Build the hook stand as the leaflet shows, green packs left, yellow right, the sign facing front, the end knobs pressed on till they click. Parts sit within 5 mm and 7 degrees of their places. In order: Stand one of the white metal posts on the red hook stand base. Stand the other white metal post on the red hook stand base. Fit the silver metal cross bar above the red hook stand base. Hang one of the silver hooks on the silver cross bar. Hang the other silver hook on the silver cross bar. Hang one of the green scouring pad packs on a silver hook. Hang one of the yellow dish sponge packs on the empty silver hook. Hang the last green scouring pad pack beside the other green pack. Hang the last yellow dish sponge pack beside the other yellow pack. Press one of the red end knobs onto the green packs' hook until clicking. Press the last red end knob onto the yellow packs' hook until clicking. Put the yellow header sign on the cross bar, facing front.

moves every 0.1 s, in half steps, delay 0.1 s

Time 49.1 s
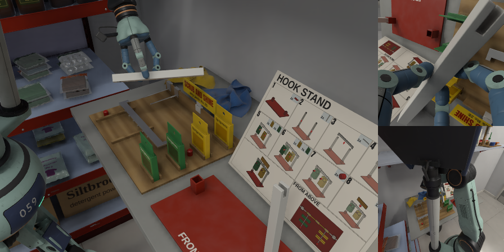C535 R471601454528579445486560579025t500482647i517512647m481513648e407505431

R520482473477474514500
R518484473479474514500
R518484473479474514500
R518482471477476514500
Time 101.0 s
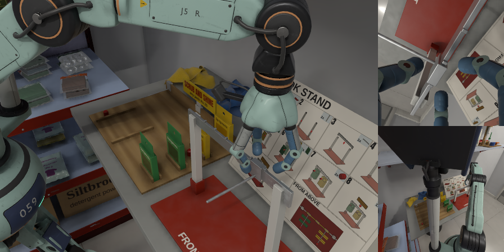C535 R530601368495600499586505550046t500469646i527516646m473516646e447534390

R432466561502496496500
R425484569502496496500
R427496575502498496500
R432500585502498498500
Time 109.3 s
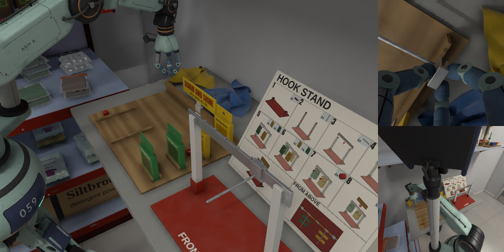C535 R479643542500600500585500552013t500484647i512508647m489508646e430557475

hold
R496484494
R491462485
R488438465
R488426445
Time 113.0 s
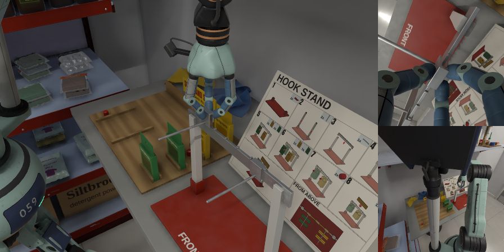C535 R510597398495600499586505551012t500485647i511507647m489508646e429514403

hold
hold
R500500502
hold
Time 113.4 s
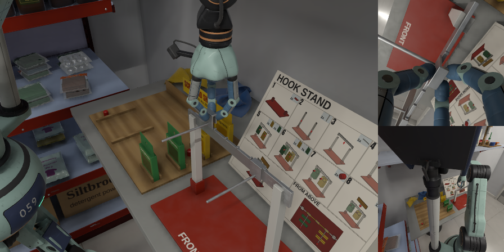C535 R511597399496600499586504551012t500485647i511507647m489508646e429514403

hold
hold
R498500500502498500500
R496502500504496498500
R496506500502496498500
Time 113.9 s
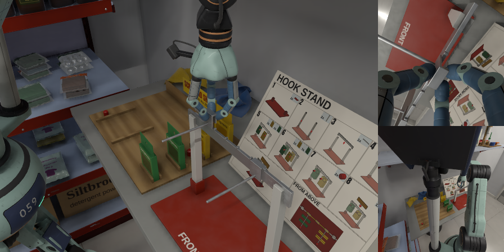C535 R511598399496600500585503552012t500485647i511507647m489508646e428514403

R498508500
R500512500
R500512500
hold
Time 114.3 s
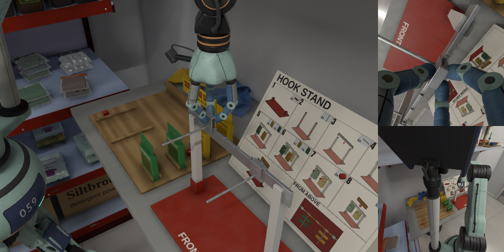C535 R510600399497600500585503553012t500485647i511507647m489508646e428514403

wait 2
R502500502
R502502502
R502504502
R500506500
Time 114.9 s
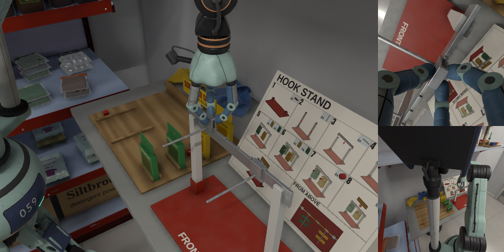C535 R511600399497600500585503553012t500485647i511507647m489508646e429514403

R500508500
R500510500
R500510500
R500508500
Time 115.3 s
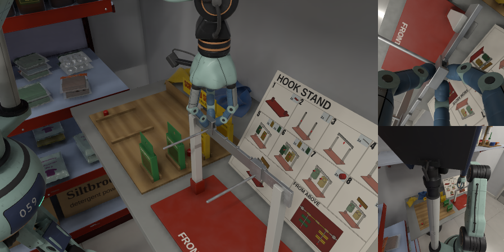C535 R511602399497600500585503553012t500485647i511507647m489508646e429514403

hold
hold
hold
R500506500
R500510500
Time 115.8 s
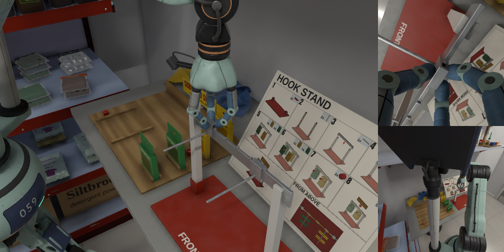C535 R511603399497600500585503553012t500485647i511507647m489508646e430515403

R500512498
R500510498
R500508500
R500506500
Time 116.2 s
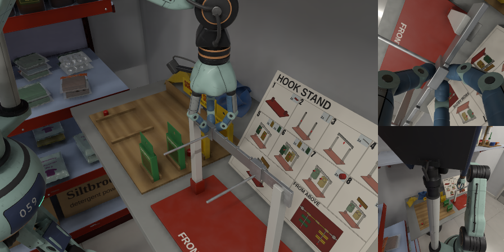C535 R511606399497600500585503553012t500485647i511507647m489508646e430515403

R500506500
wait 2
R500506500t500501500i501500500m499500500
Rt500500501i499500500m500500501
Rt500498500i502501500m498501500
Rt500497499i504501500m496501500
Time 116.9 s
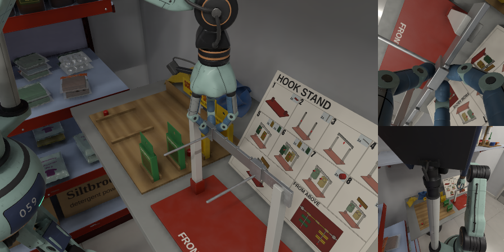C535 R511606399497600500585503553014t500483648i511509647m489509646e431515403

Rt500490499i512505500m490504500
Rt500484499i517508500m483508500
Rt500489500i512506500m487506500
Rt500496500i506503500m493503500
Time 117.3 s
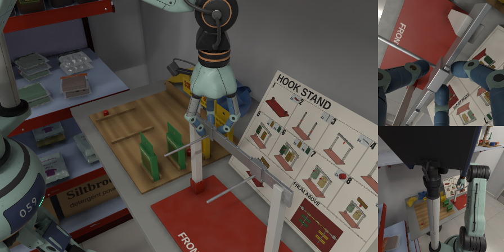C535 R511607399497600500585503553040t500470646i524514647m477514646e431515403

R500496500
R500484500
R500470500
R502456500
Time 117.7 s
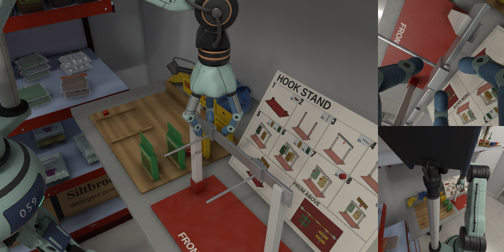C535 R511605399497600500585503553046t500469647i527516647m473515646e430515403

R502460502
R500496502
R491514509
R468486524
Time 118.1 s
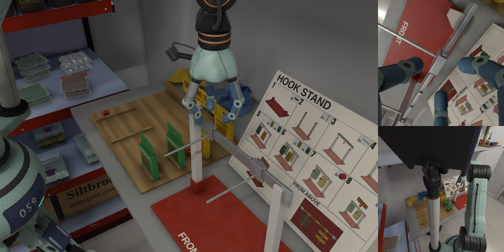C535 R511599399497600500585503553046t500469647i527516647m473515646e429514403

R445460540
R425470549500502498500
R420492554500502498500
R419502552500502498500
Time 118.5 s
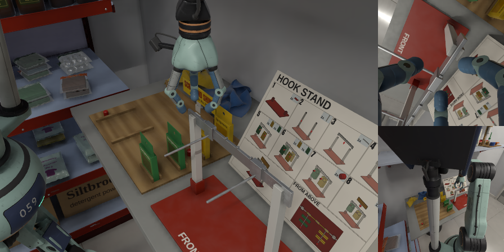C535 R498595408498600500585502552046t500469647i527516647m473515646e414505406

R419510552
R423526549
R435548543500500500500
R452570533
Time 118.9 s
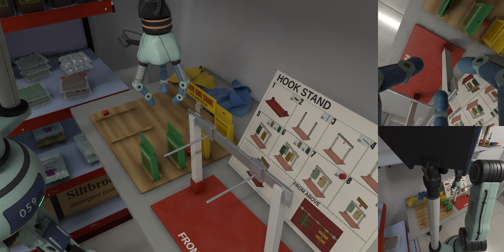C535 R483598418499600499586501552046t500469647i527516647m473515646e404500407

R466584526502500500500
R469596520
R473590516
R483572509
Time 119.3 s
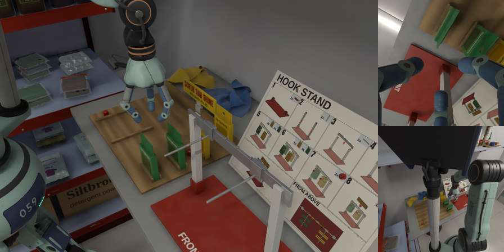C535 R474615424500600500586500551046t500469647i527516647m473515646e406501409

R492554505
R498538502
R500526500
R502514498
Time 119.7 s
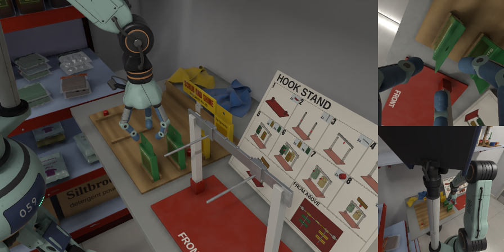C535 R472629425500600500586500551046t500469647i527516647m473515646e413504411

R502508498
hold
hold
R502512498
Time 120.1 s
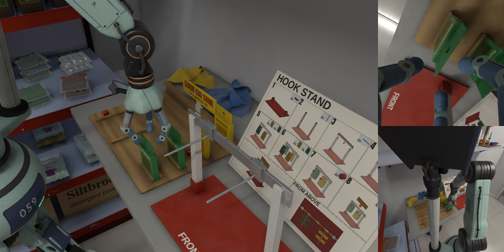C535 R472630425500600500586500551046t500469647i527516647m473515646e414505411

R504522496
R504526498
R502524500
R500516500
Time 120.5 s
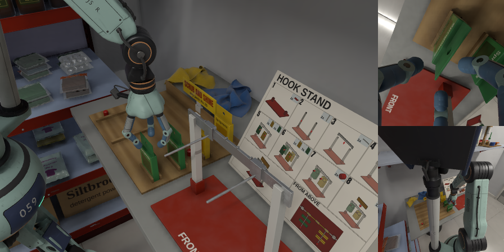C535 R473634425500600500586500551046t500469647i527516647m473515646e417506411

R500508500
R500504500
hold
hold
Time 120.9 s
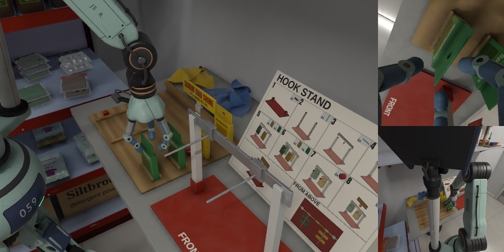C535 R473637425500600500586500551046t500469647i527516647m473515646e419507411

hold
Rt500506502i496497501m505497501
hold
Rt500506502i495497501
Rt500508500i495498501m505497501
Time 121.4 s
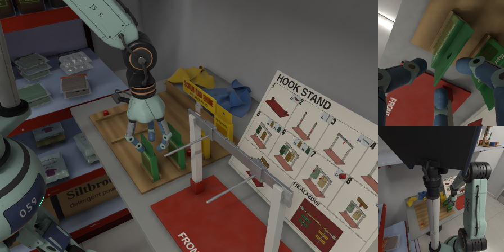C535 R473637425500600500586500551036t500475649i523513648m478513647e419507411

Rt500510499i495498501m505497501
Rt500511498i495497501m505497501
Rt500511498i495497501m505497501
Rt500511497i494496500m505497501
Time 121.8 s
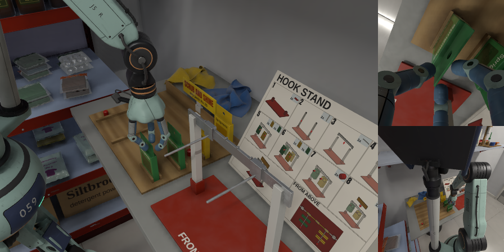C535 R473637425500600500586500551021t500486647i518511649m482510648e419507411

Ri493496499m506497500
Ri492495497m507496498
Rt500505498i492495497m509494497
Rt500507497i494495497m507495497
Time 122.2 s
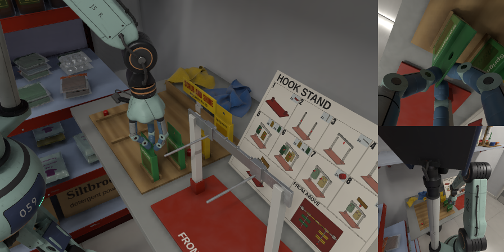C535 R473637425500600500586500551007t500493646i511508648m489508649e419507411

Rt500509496i497496498m503496498
Rt500510495i500496499m500496499
Rt500511495i501496500m499496500
Rt500511494i502496500m498496500
hold
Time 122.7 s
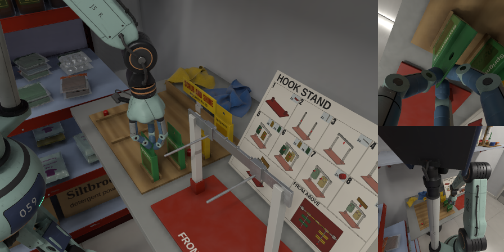C535 R473637425500600500586500551006t500495646i511508648m489508649e419507411

hold
R500498500
R500494500
R500490500
R500486500
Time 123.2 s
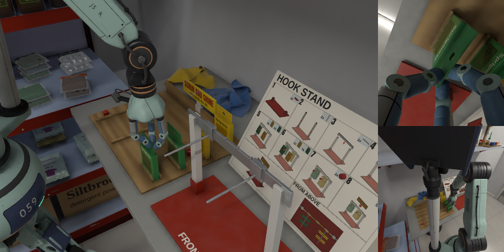C535 R473636425500600500586500551006t500495646i511509649m489509649e418507411

R502484500
R502484500
R500482500
R500478500
